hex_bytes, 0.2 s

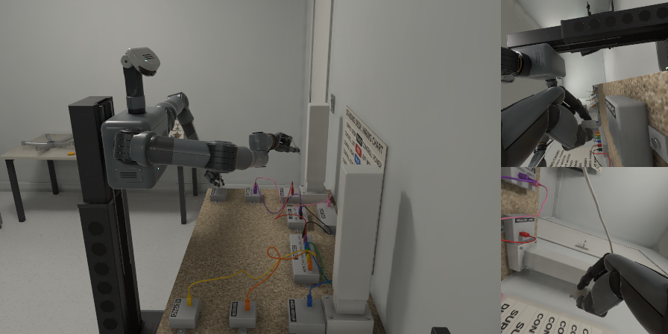R 184 491 1601, 92 35 18, -15 -11 98, 3, tips 14 32 124, 24 57 125, 6 45 63, -14 43 56. L -152 725 1797, 61 44 -66, 59 31 75, 2, tips 16 -32 123, 24 -57 125, 6 -45 63, -14 -43 56. Base. Camera 808, 0 34 94, 100 0 0

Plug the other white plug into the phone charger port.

8A37D989C8CF8F4939FFF800800800800800800800800800800800800800800800800800800FFF800800800800800800800800800800800800800800800
